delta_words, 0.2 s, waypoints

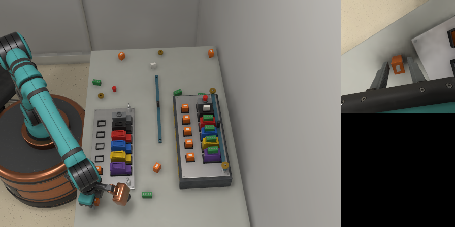R -288 1313 552, 0 100 0, 22 0 98, 42. Camera 1338, 0 81 59, 100 0 0

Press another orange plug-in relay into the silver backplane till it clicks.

R up 1 close 41
